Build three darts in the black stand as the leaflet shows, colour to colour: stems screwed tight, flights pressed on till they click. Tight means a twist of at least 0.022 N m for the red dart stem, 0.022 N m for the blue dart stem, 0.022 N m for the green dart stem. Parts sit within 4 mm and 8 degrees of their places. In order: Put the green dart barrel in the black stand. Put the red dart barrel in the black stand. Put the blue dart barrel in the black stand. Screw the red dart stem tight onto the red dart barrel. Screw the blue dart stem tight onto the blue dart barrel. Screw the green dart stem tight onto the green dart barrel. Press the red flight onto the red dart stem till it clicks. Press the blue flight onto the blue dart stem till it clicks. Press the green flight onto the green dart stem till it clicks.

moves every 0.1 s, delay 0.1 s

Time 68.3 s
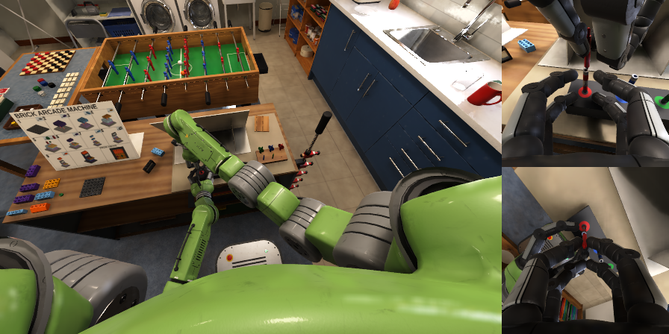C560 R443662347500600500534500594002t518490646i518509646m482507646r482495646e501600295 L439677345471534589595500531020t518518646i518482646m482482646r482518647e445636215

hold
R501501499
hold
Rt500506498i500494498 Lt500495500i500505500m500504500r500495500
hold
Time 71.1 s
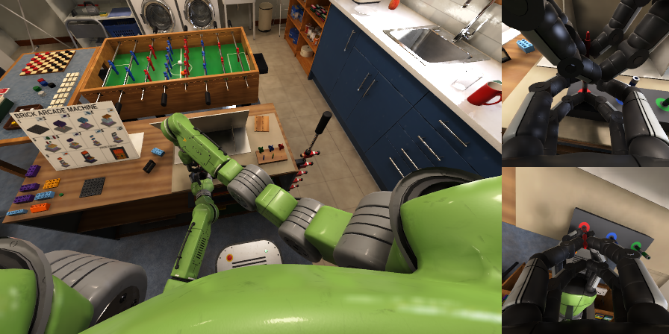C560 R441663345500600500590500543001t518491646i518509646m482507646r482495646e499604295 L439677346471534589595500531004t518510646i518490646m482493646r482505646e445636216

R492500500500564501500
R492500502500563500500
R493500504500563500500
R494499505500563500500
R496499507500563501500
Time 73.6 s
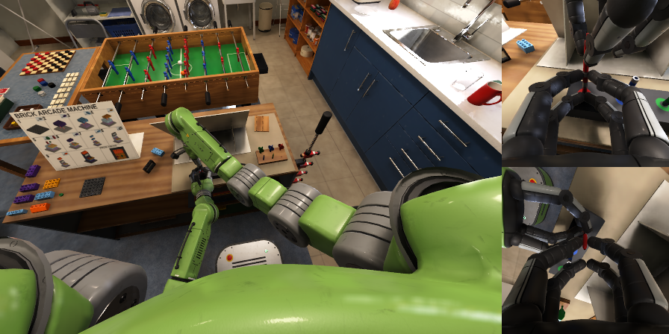C560 R442663352500600500428500570006t518489646i518511647m482509646r482493647e498610300 L440677346471534589595500531004t518510646i518490646m482493646r482505646e445636216

R493499502500438501500i500503500m500504500r500494500
R492498500500438500500m500503500r500495500
R492498498501439500500r500496500
R492499496501439500500
R493499494500438500500
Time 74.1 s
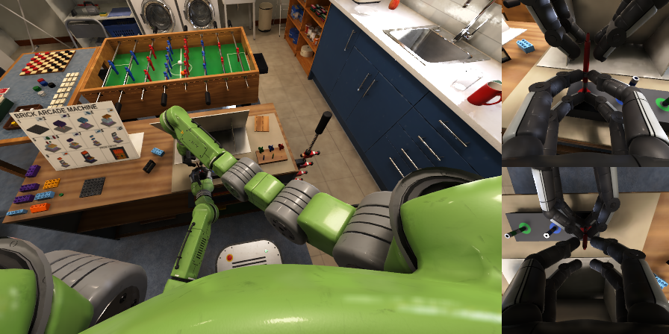C560 R437663353500600500405500470013t518486646i518515647m482514646r482486646e495605301 L440677346471534589595500531004t518510646i518490646m482493646r482505646e445636216

R495499492500438500500m500501500
R497499491500439501500
R498499490500439500500
R500499490500439500500
R502499490500438500500
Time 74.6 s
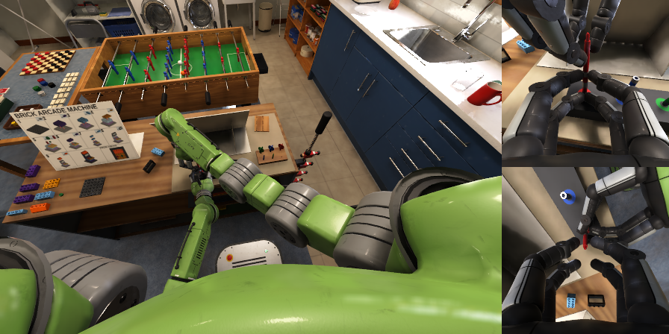C560 R434663349500600500483500401013t518486646i518515647m482515646r482485646e493603299 L440677346471534589595500531004t518510646i518490646m482493646r482505646e445636216

R504499490500438500500
R506499491500438500500
R508499493500439500500
R509499495500439500500
R510499496500438500500
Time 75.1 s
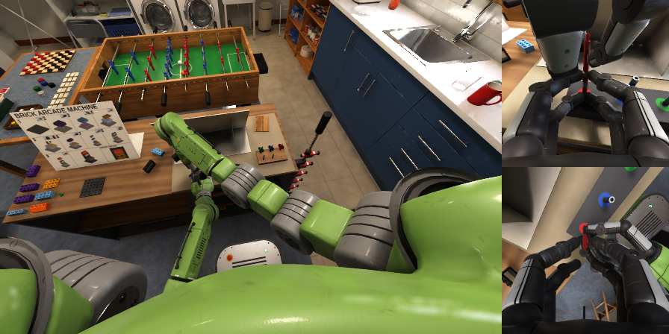C560 R436663345500600500580500440013t518486646i518515647m482515646r482485646e496605296 L440677346471534589595500531004t518510646i518490646m482493646r482505646e445636216

R511500498500438500500
R510499500500438500500
R510499502500438500500
R509499504500439500500
R508500505500439500500e504489502 Le500501500
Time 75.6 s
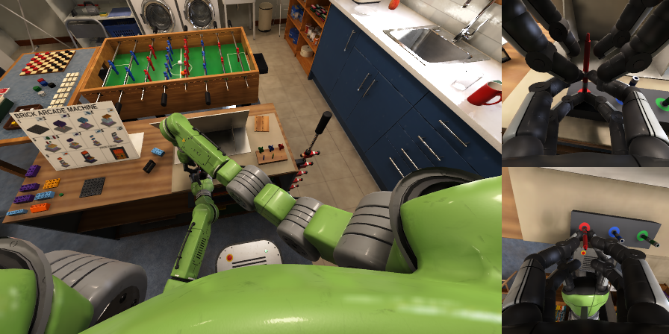C560 R440663345500600500590500544013t518486646i518515647m482515646r482485646e499604295 L440677346471534589595500531004t518510646i518490646m482493646r482505646e445636216

R506499506500443500500
R504499504500463500500
R502499501500485500500
hold
hold
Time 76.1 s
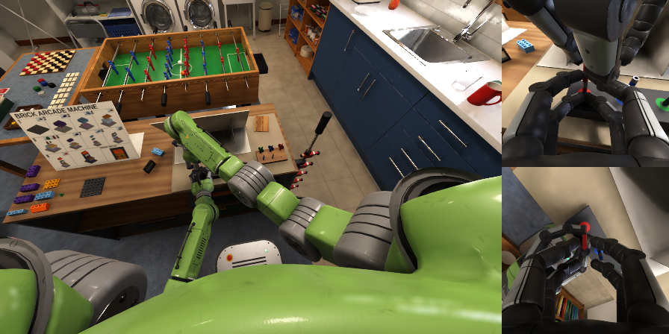C560 R443663347500600500535500594013t518486646i518515647m482515646r482485646e500600296 L440677346471534589595500531004t518510646i518490646m482493646r482505646e445637216

hold
R502499499
Rt500502500i500497500m500498500r500503500
Rt500504500i500495500m500496500r500505500
R502500499i500495500m500496500
Rt500504500i500494500m500496500r500505500
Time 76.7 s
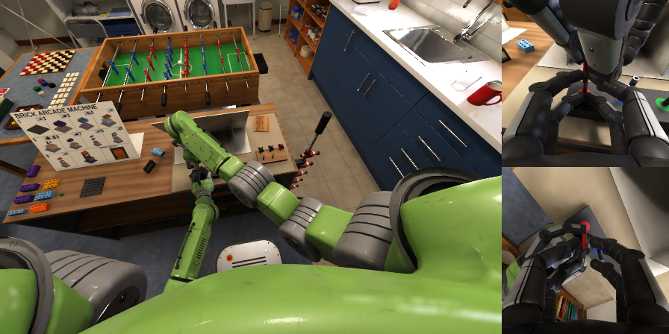C560 R443663347500600500535500594009t518487646i518513647m482514646r482487647e501601296 L440677346471534589595500531004t518510646i518490646m482493646r482505646e445637216

Rt500504500i500494500m500496500r500505500
R501499499t500499500i500499499m500496500r500505500
R500499498500504501500i500500499m500495500r500505500
R499500496500524501500m500495500
R497499493500547500500t500503499i500496499m500498499r500502499
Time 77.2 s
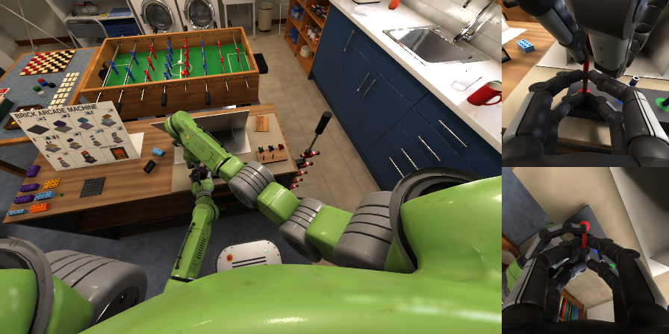C560 R443663347500600500536500593005t518489647i518510647m482508647r482494647e501601295 L440677346471534589595500531004t518510646i518490646m482493646r482505646e445637216

R495499493500560500500t500506498i500491497m500494497r500507496
R493499494500563500500t500509496i500486494m500489494r500512493
R492499496500563500500t500508497
R491499498500563500500m500490495r500511495
R491499500500563500500i500488495r500510495
